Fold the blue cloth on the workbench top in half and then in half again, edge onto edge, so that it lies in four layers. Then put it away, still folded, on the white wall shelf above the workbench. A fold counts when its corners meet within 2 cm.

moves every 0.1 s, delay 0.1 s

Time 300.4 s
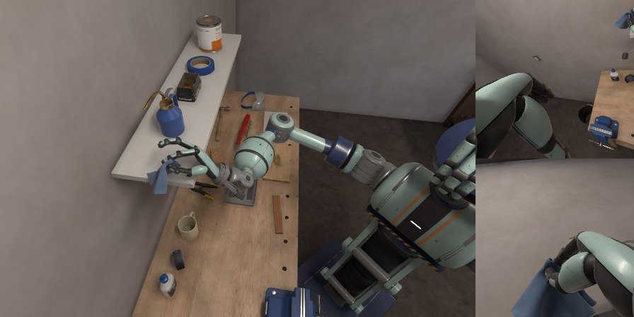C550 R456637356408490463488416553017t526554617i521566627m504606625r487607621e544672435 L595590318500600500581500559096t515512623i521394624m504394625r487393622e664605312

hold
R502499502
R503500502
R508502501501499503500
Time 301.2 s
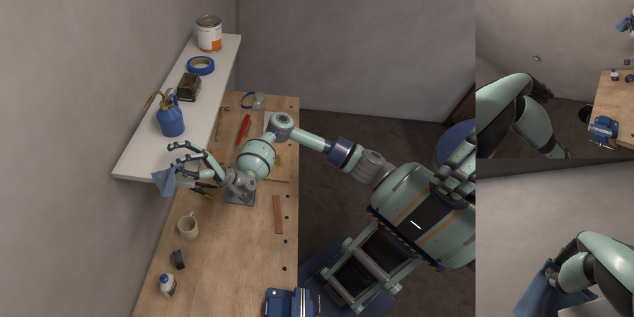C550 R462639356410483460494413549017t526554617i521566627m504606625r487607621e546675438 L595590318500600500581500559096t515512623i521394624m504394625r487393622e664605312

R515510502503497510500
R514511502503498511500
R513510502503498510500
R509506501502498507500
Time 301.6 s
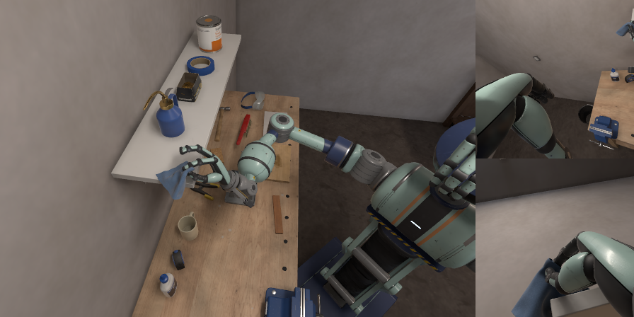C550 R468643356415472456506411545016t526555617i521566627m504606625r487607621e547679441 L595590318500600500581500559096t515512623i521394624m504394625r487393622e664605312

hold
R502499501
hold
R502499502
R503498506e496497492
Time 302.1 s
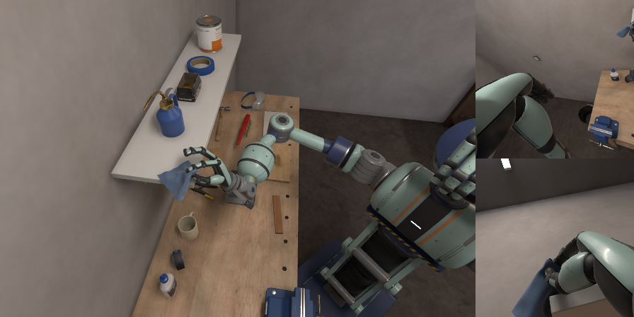C550 R469644356416470455507411545016t526555617i521566627m504606625r487607621e547679441 L595590318500600500581500559096t515512623i521394624m504394625r487393622e664605312

R504497511e498497496
R505496513500501500500
R506497513
R505498513500501500500
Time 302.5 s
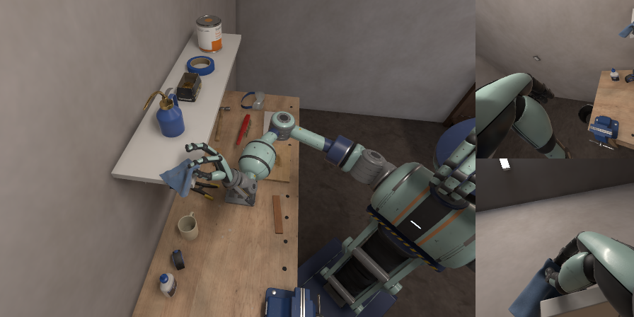C550 R470643360415470456508411545016t526555617i521566627m504606625r487607621e549679445 L595590318500600500581500559096t515512623i521394624m504394625r487393622e664604311

R505499512500502500500
R505499512500502500500
R504499512500502500500
R503499508
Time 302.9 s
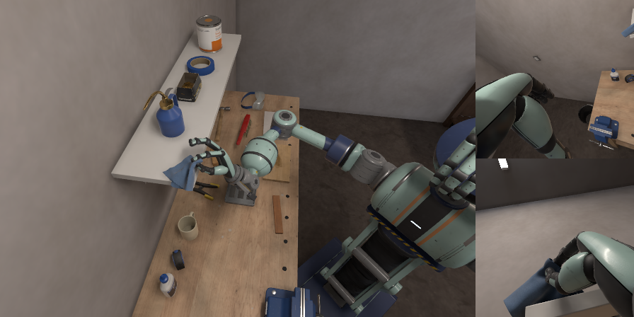C550 R471643365414471458509411544016t526555617i521566627m504606625r487607621e551680448 L595590318500600500581500559096t515512623i521394624m504394625r487393622e664604311

hold
hold
hold
hold
hold
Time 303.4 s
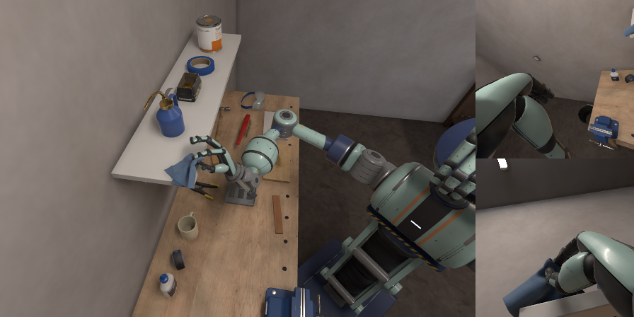C550 R472643366414471458509411544016t526555617i521566627m504606625r487607621e551680449 L595590318500600500581500559096t515512623i521394624m504394625r487393622e664604311

hold
R503500505500502500500
R503502509500503500500
R503503511500504500500
R504503511500504501500
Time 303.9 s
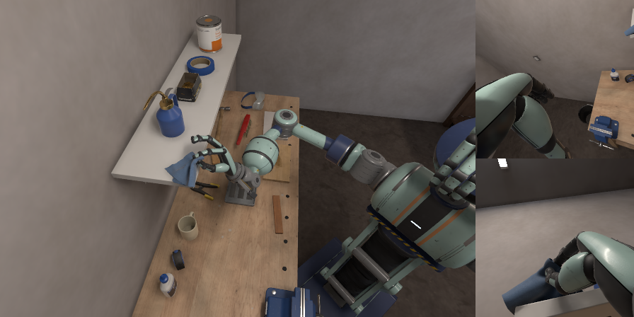C550 R472644368413471461511411544016t527555617i521566627m504606625r487607621e552681450 L595590318500600500581500559096t515512623i521394624m504394625r487393622e664604311

R504503510500504501500
R504503509500504501500
R503501506
hold
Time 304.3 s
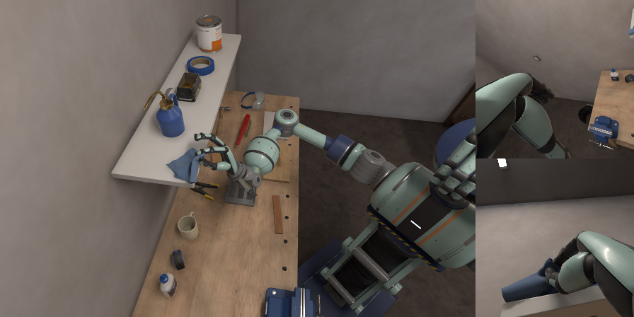C550 R473645372411469466514411543016t527555617i521566627m504606625r487607621e553682451 L595590318500600500581500559096t515512623i521394624m504394625r487393622e664604311

hold
R502501505507500503500
R503503508513500506500
R503504511516500507500
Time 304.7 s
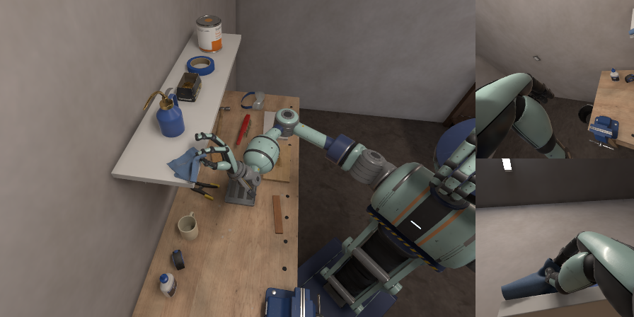C550 R473646373412469463518408535016t527555617i521566627m504606625r487607621e555683454 L595590318500600500581499559096t515512623i521394624m504394625r487393622e664604311

R504504510516499507500
R504504510517500507500
R503504508516500507500
R502502505510500504500
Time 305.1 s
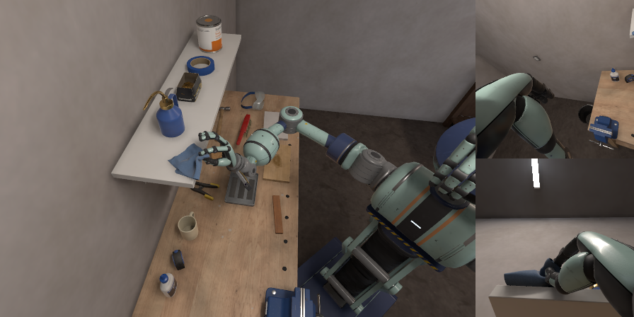C550 R474648376415471456527404513016t527555617i521566627m504606625r487607621e561685460 L595590318500600500581500559096t515512623i521394624m504394625r487393622e664604311

hold
R502499501
hold
R502499501499500499500
R501496501494500496500
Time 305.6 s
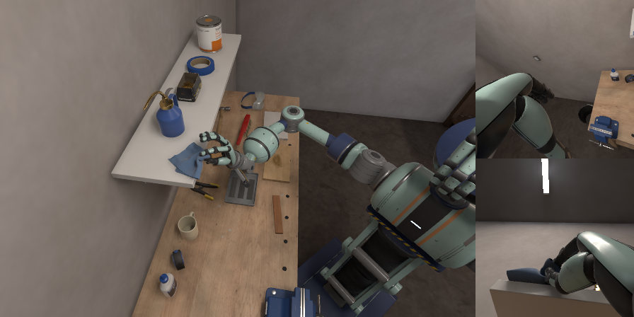C550 R474649376416471455528404509016t527555617i521566627m504606625r487607621e562686461 L595590318500600500581499559096t515512623i521394624m504394625r487393622e664604311

R500492500489499493500
R499491499487499491500
R498491499486500491500
R498490500486500491500
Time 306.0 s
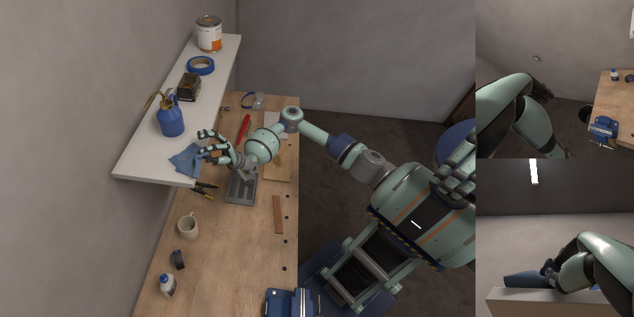C550 R474646376413473458518405524016t527555617i521566627m504606625r487607621e559684459 L595590318500600500581500559096t515512623i521394624m504394625r487393622e664604311

R498489500487500490500e485488481
R497487502487501489500
R497485502488501490500
R496485503490500489500
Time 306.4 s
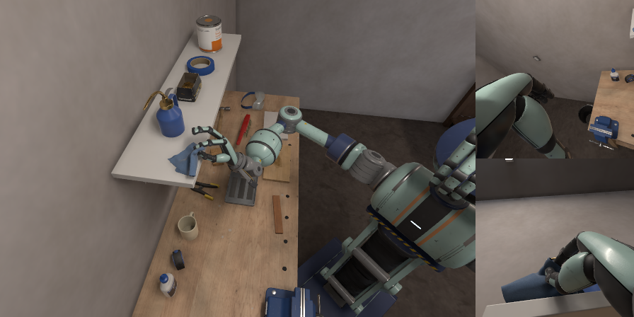C550 R472642376410478463504410542016t527555617i521566627m504606625r487607621e557681455 L595590318500600500581500559096t515512623i521394624m504394625r487393622e664605312

R496484503491499488500
R495484504493498487500
R496486504495498489500
R498490504497499493500
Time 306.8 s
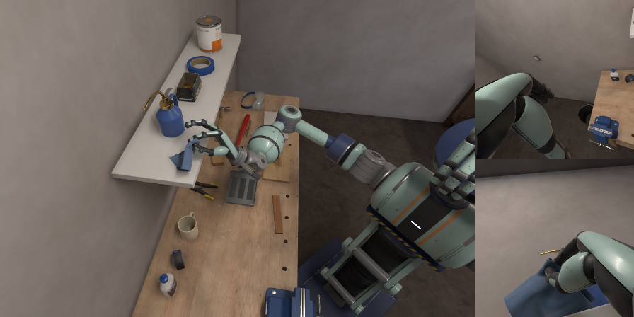C550 R469637377408490463489416553016t527555617i521566627m504606625r487607621e556679454 L595590318500600500581500559096t515512623i521394624m504394625r487393622e664605312

hold
hold
hold
hold
R501497497499500498500
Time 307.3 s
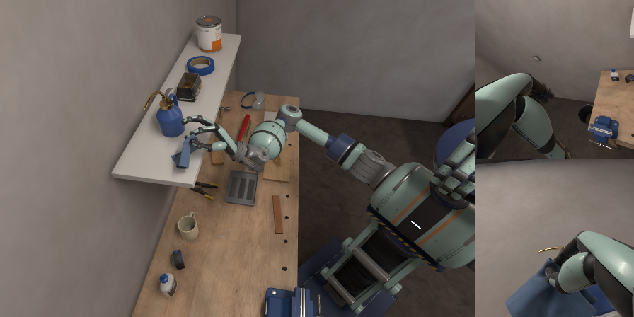C550 R468635377407493463485417554016t527555617i521566627m504606625r487607621e556678454 L595590318500600500581500559096t515512623i521394624m504394625r487393622e664605312

R500494493498500496500
R500492490498500496500
R500493490499500496500
R500494491499500497500
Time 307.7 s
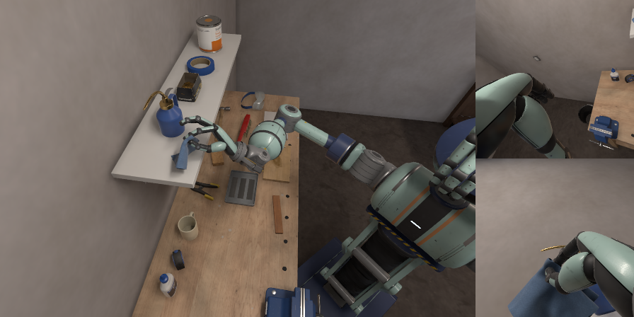C550 R468634374407496463481419556016t527555617i521566627m504606625r487607621e554676451 L595590318500600500581500559096t515512623i521394624m504394625r487393622e664605312

R500493491499500497500
R500493491499500497500
R500494492499500498500
R500496495
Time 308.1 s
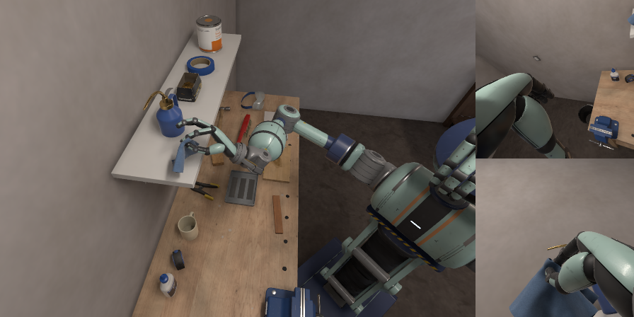C550 R467631370407500463477421557016t527555617i521566627m504606625r487607621e552673447 L595590318500600500581500559096t515512623i521394624m504394625r487393622e664605312

hold
hold
hold
hold
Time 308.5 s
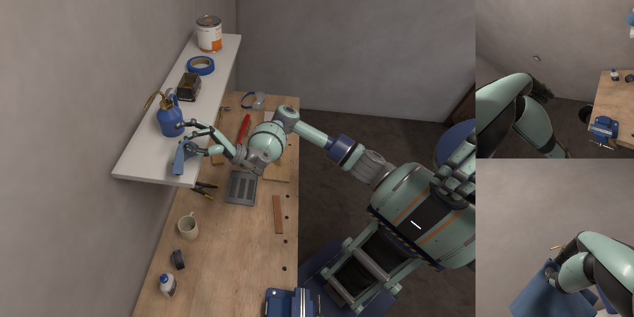C550 R466631368407500463477421557016t527555617i521566627m504606625r487607621e551673447 L595590318500600500581500559096t515512623i521394624m504394625r487393622e664605312

hold
R505503501501500503500
R508507502503501506500
R508510502504501508500
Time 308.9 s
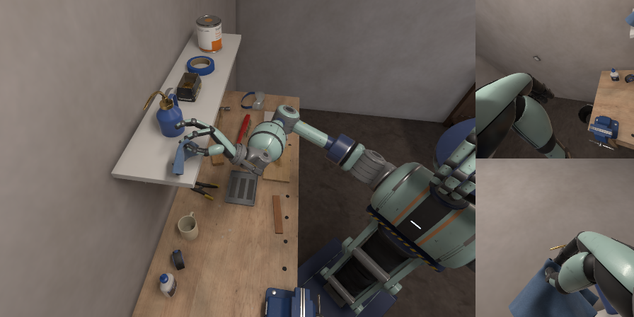C550 R467632368407498463479420556016t527555617i521566627m504606625r487607621e552674448 L595590318500600500581500559096t515512623i521394624m504394625r487393622e664605312

R508509502504500509500
R508509502504500509500
R507510503505500509500
R507510502505499509500
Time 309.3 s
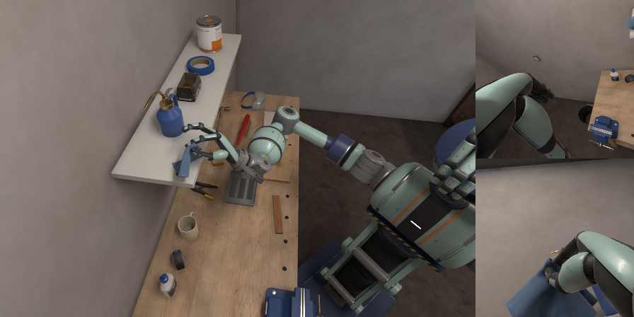C550 R470636369407489464490415551016t527555617i521566627m504606625r487607621e553677450 L595590318500600500581500559096t515512623i521394624m504394625r487393622e664605312

R506509502505498508500
R504505503503499505500
hold
hold
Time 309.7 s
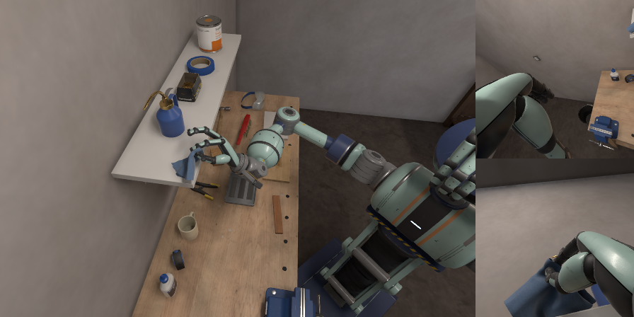C550 R472639370409483461497411546016t527555617i521566627m504606625r487607621e554679452 L595590318500600500581500559096t515512623i521394624m504394625r487393622e664605312

R502499500
R502500501501500501500
R504504502502498505500
R506509504503496509500
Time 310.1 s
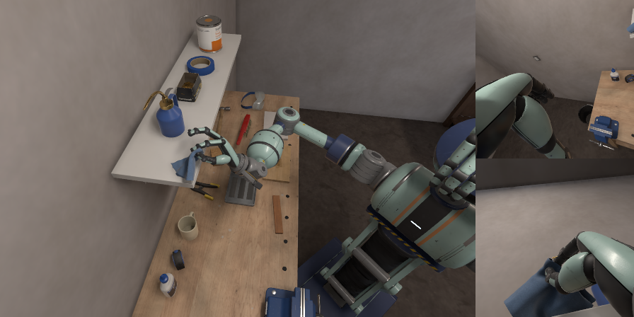C550 R472639369410481460500410544016t527555617i521566627m504606625r487607621e554680452 L595590318500600500581500559096t515512623i521394624m504394625r487393622e664605312

R507511505504495511500
R507511504504495512500e496501495
R506511503504494512500
R506511504504494513500
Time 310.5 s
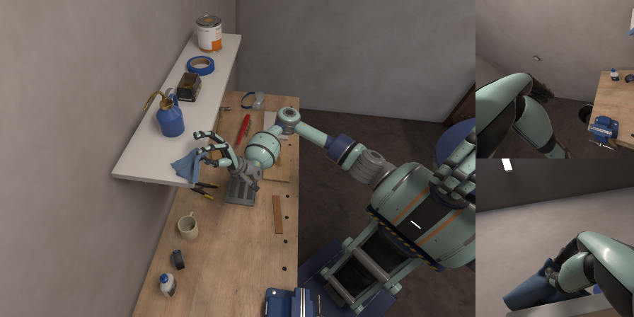C550 R475644370418469453512409539016t527555617i521566627m504606625r487607621e556682455 L595590318500600500581500559096t515512623i521394624m504394625r487393622e664604312

R505513504504494512500
R505512504503494512500
R505512505503494512500
R505512504503494511500
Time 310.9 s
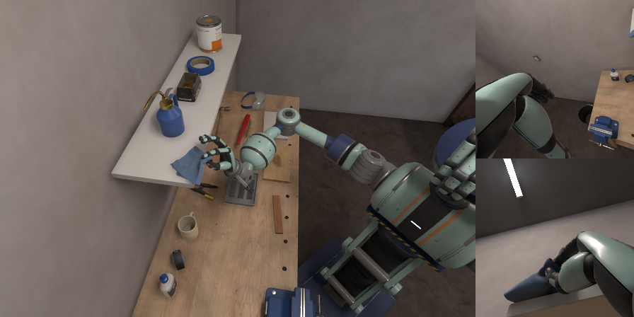C550 R477649371429458444525410536016t527555617i521566627m504606625r487607621e556684455 L595590318500600500581500559096t515512623i521394624m504394625r487393622e664604311

R504507502502496507500
hold
hold
hold
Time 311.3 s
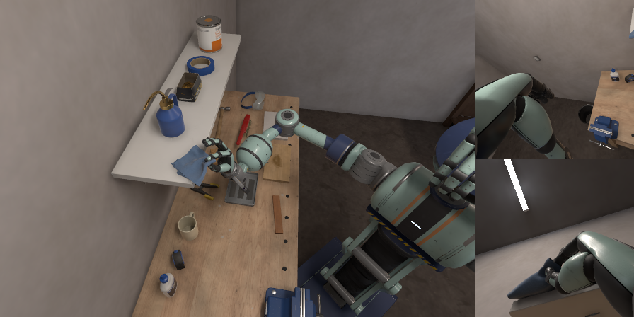C550 R478651371433455441529411535016t527555617i521566627m504606625r487607621e556685454 L595590318500600500581500559096t515512623i521394624m504394625r487393622e664604312

Rt498495504i500507500
R501499502i500507499
Ri500507499
Ri500508499
Rt500499500i500510499
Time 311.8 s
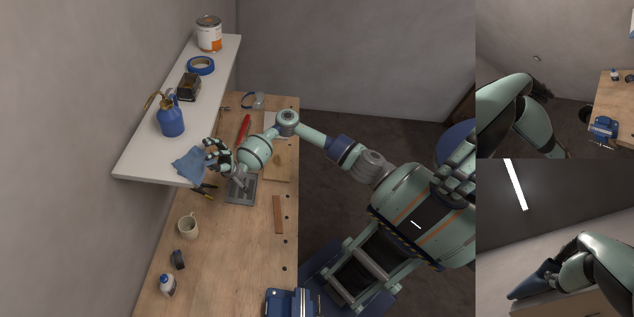C550 R478651372433455441529411535025t525550621i521573626m504606625r487607621e556685454 L595590318500600500581500559096t515512623i521394624m504394625r487393622e664604312

hold
Ri500505500
Ri500502500
hold
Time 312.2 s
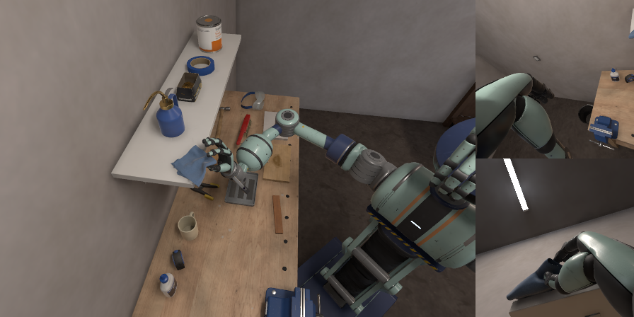C550 R478651372433455441529411535030t525550621i521583625m504606625r487607621e556685454 L595590318500600500581500559096t515512623i521394624m504394625r487393622e664604312

hold
Ri500488500
hold
Ri500490500
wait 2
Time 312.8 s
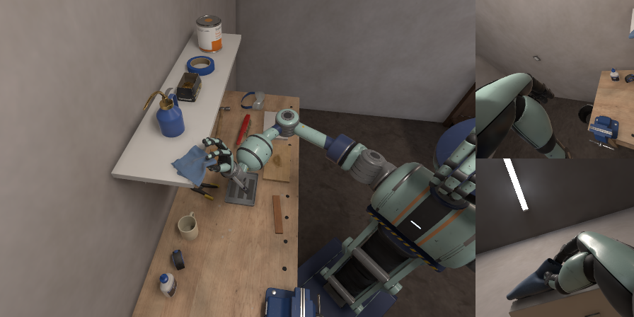C550 R478651372433455441529411535024t525550621i521570626m504606625r487607621e556685454 L595590318500600500581500559096t515512623i521394624m504394625r487393622e664604312

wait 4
R500498502
R498498503
R497498504
R497499504
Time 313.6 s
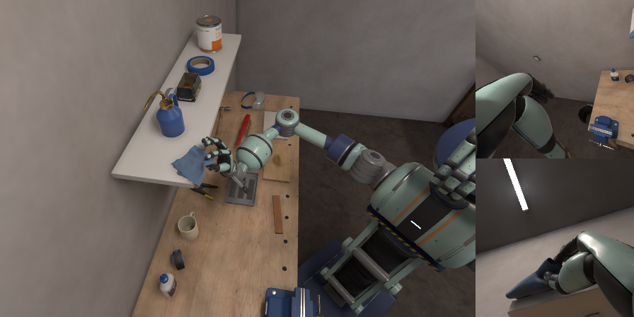C550 R477650372433455441529411535024t525550621i521570626m504606625r487607621e555684454 L595590318500600500581500559096t515512623i521394624m504394625r487393622e664604312

R497499502e488504487
R498499501e490513487 Le486504496
R498500504e492517488
Re492512490 Le488504496
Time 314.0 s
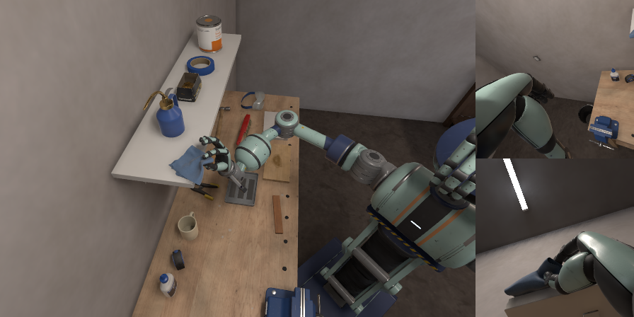C550 R475650372433455441529411535024t525550621i521570626m504606625r487607621e555688454 L595590318500600500581500559096t515512623i521394624m504394625r487393622e663605312

hold
hold
R502498501
Ri500508500
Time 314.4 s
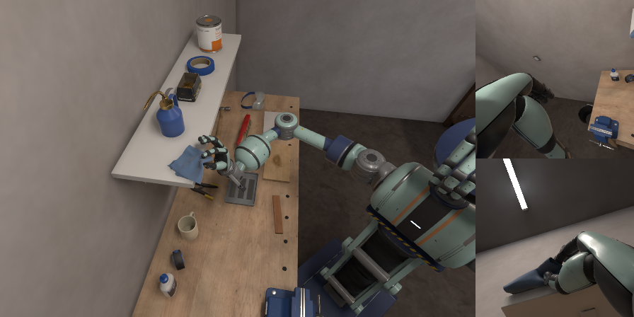C550 R475650373433455441529411535024t525550621i521570626m504606625r487607621e555689454 L595590318500600500581500559096t515512623i521394624m504394625r487393622e664604312

Ri500516501
Ri499516501
Ri499511500
Ri500508500
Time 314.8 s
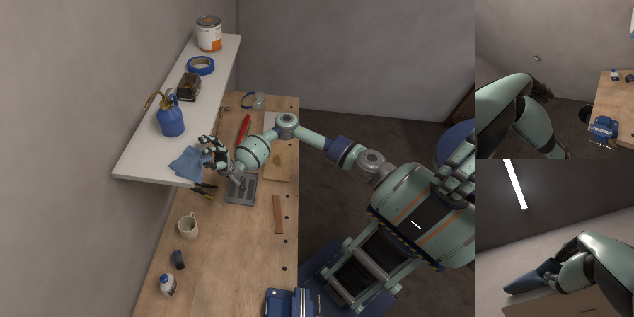C550 R475650373433455441529411535032t525550621i521586627m504606625r487607621e555689454 L595590318500600500581500559096t515512623i521394624m504394625r487393622e664605312

Ri500506500
Ri500505500
Ri500505500
Ri500505500
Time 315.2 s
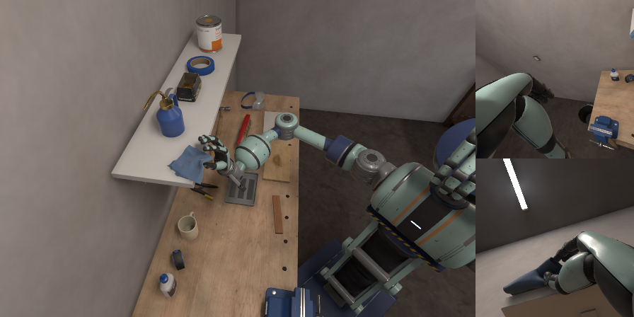C550 R475650373433455441529411535036t525549621i520595626m504606625r487607621e555689454 L595590318500600500581500559096t515512623i521394624m504394625r487393622e664605312

Ri500505499
Ri501508498
hold
hold
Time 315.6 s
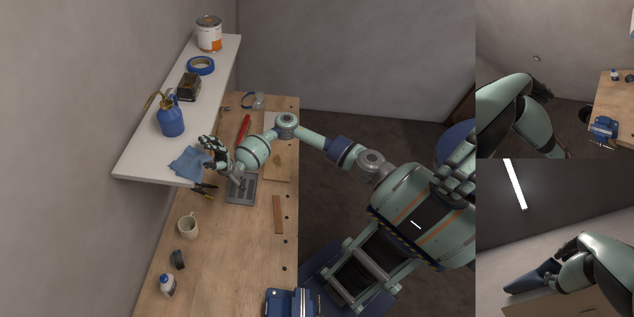C550 R475650373433455441529411535041t525549621i521605625m504606625r487607621e555689454 L595590318500600500581500559096t515512623i521394624m504394625r487393622e664605312

R506505500501501499500
R510510500502502497500
R515507500506505493500
R518500499509507490500
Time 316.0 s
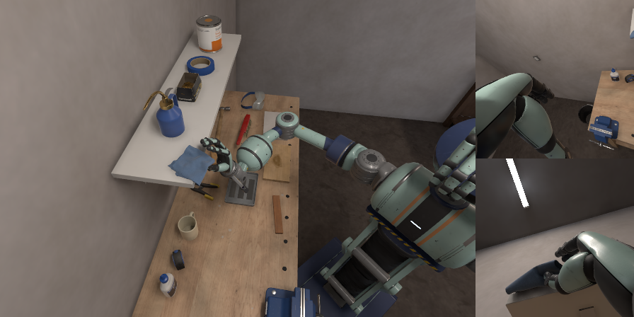C550 R477653373429461442525408531042t525549621i521606624m504606625r487607621e558689458 L594590318501600500581499559096t515512623i521394624m504394625r487393622e664605312

R519496499511507489500
R518496499511507489500
R513498499508504493500
hold
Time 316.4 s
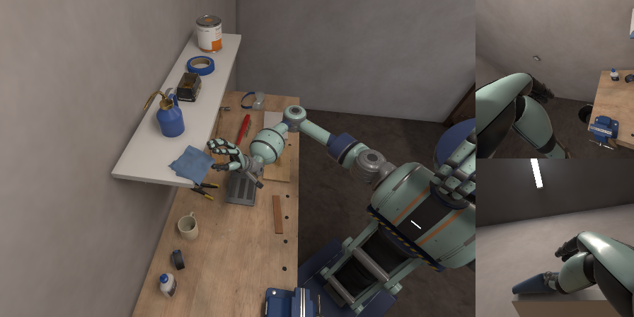C550 R484653372419480444514402515042t525549621i521606624m504606625r487607621e566687465 L595590318500600500581500559096t515512623i521394624m504394625r487393622e664605312

R500499501500500500500
R500499501
hold
R503499501500500500500t495497501
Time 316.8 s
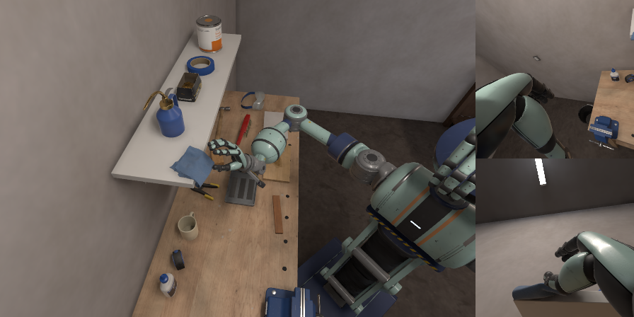C550 R483653372419480444514402515042t525549621i521606624m504606625r487607621e566687465 L594590318501600500581499559096t515512623i521394624m504394625r487393622e664605312

Rt494480504
Rt497479504
Rt500466505
Rt500460501
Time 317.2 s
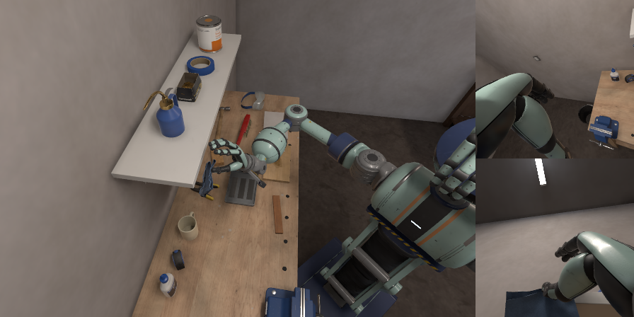C550 R484653372419480444514402515065t521526626i521606624m504606625r487607621e566687465 L595590318500600500581500559096t515512623i521394624m504394625r487393622e664605312

Rt499465499
Rt499476496
hold
hold
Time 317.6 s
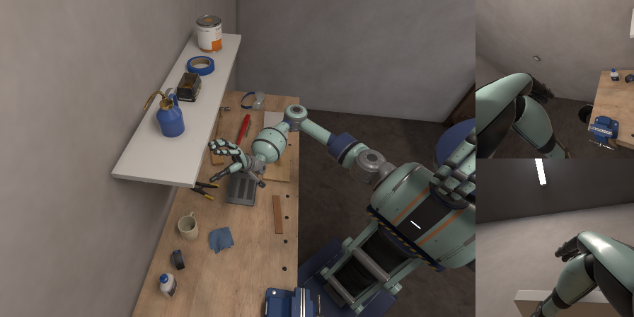C550 R483653372419480444514402515096t520489624i521606624m504606625r487607621e566687465 L595590318500600500581500559096t515512623i521394624m504394625r487393622e664605312

hold
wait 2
R501499501
R501497501501501498500
R501493501504504492500
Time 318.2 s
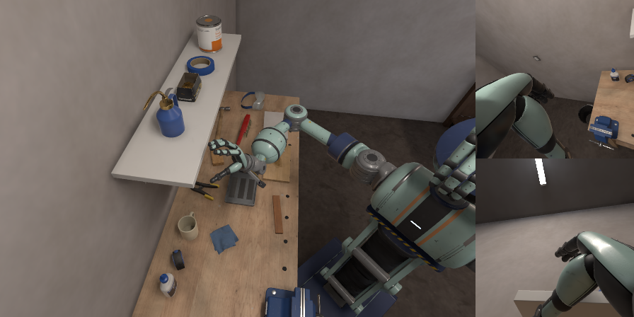C550 R483653372419480444513402515096t520488623i521606624m504606625r487607621e566687465 L595590318500600500581500559096t515512623i521394624m504394625r487393622e664605312

R502488500506506487500
R502487499508506485500
R502487499508506485500
R502487499508506485500
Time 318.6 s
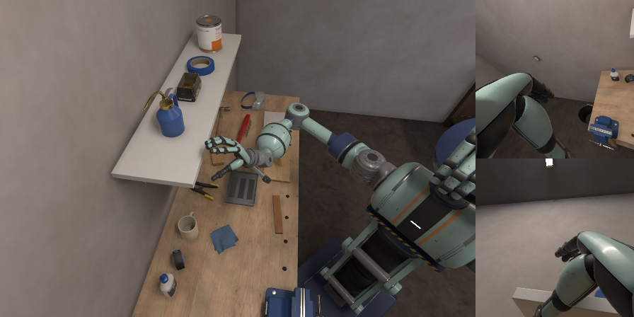C550 R483650371413501450496400506096t520488623i521606624m504606625r487607621e568686467 L595590318500600500581500559096t515512623i521394624m504394625r487393622e664605312

R502488499508506485500
R501487498508506485500
R500487498508507485500
R500488498508507485500
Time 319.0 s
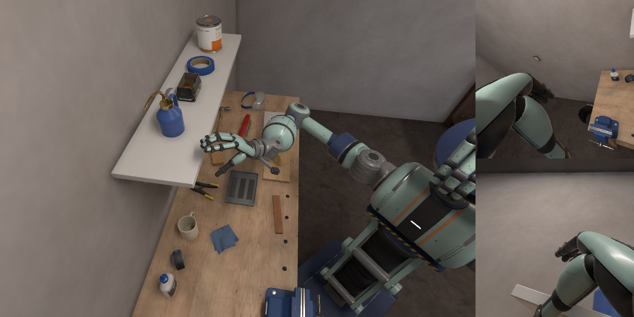C550 R483646370412525459475403496096t520488623i521606624m504606625r487607621e565684464 L595590318500600500581500559096t515512623i521394624m504394625r487393622e664605312

R501489498508506485500
R500490498507507485500
R499493498505508484500
R499497496503509484500
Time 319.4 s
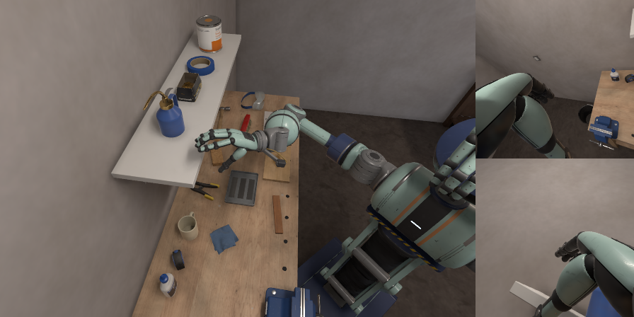C550 R482643370417547471454412490096t520488623i521606624m504606625r487607621e558680457 L595590318500600500581500559096t515512623i521394624m504394625r487393622e664605312

R498499496502510485500
R498500496501510485500e478483467
R498499497501510485500
R498499497501510485500
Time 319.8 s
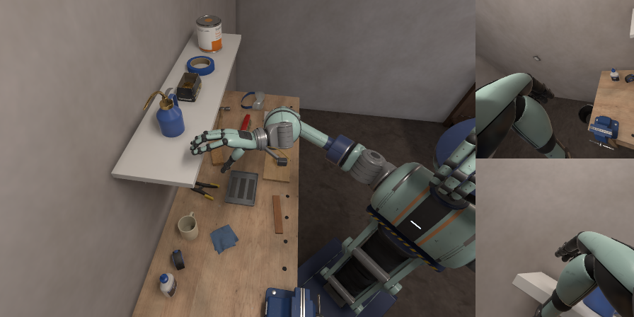C550 R481644368427566483434425496096t520488623i521606624m504606625r487607621e551674447 L595590318500600500581500559096t515512623i521394624m504394625r487393622e664604312

R497500497501510485500
R497500497500510485500
R497501497500510485500
R497502496501510485500
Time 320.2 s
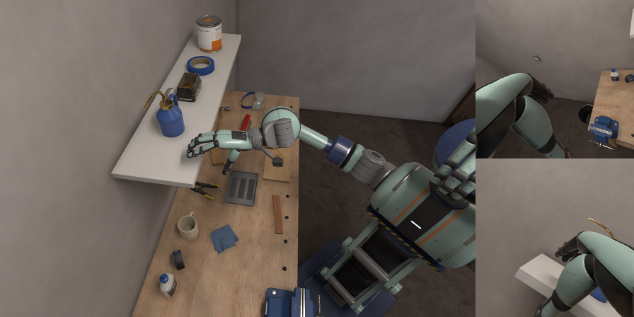C550 R480645367441581493419442506096t520488623i521606624m504606625r487607621e546667435 L595590318500600500581500559096t515512623i521394624m504394625r487393622e664604312

R497504497500510485500
R497507496499510485500
R497507497498508487500
R499504499499504493500
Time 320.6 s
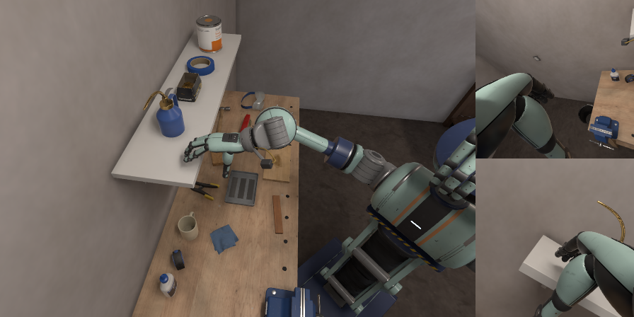C550 R479648365460592499410461518096t520488623i521606624m504606625r487607621e543662425 L595590318500600500581500559096t515512623i521394624m504394625r487393622e664604312

hold
hold
hold
R511490501500498498500
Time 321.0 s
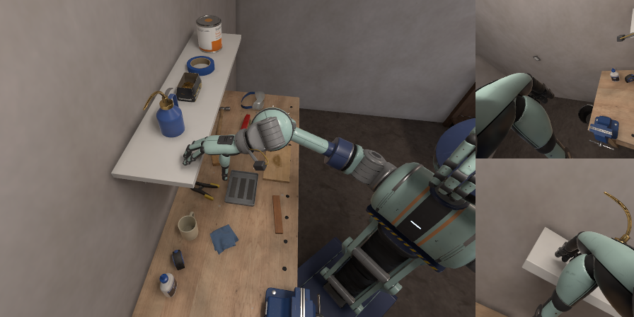C550 R478648365463593500409464520096t520488623i521606624m504606625r487607621e543662424 L595590318500600500581500559096t515512623i521394624m504394625r487393622e664604312

R521483501500495496500
R533482501500494493500e502487491
R541490500500494491500e504486496
R545502500500495489500e507485503
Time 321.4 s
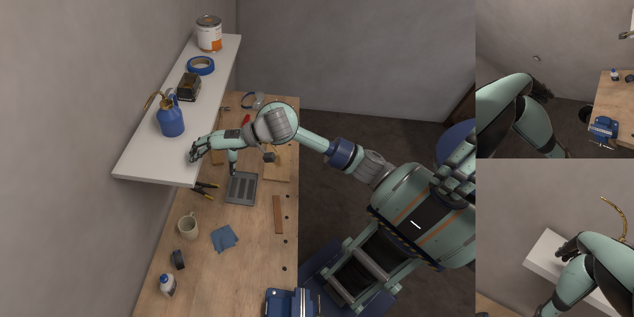C550 R488643365470595497405471515096t520488623i521606624m504606625r487607621e545657425 L594590318500600500581499559096t515512623i521394624m504394625r487393622e664605312

R543517501501495489500e507491510
R529534503501496490500e506500515
R515547503500497492500e503510517
R508554503499498493500e499519514
